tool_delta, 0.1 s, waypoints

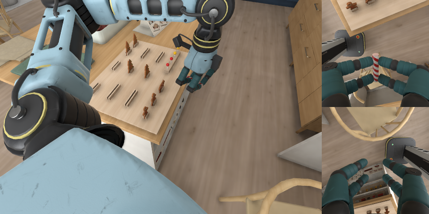R 384 341 35, -1 100 0, -70 -1 -71, 28, tips 19 -23 131, 19 22 131, -19 23 131, -19 -22 131. L 100 338 316, 0 100 0, 70 0 72, 6, tips 19 11 109, 19 -11 108, -19 -10 109, -19 12 109. Base. Head 44 55. Camera 579, -1 82 57, 100 1 0

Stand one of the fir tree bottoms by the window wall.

R494505497501501499501t500500500i500500500m500499500r500500500 L506495499500500500494t500498499i500503498m500504498r500496498 B491554566 E500500
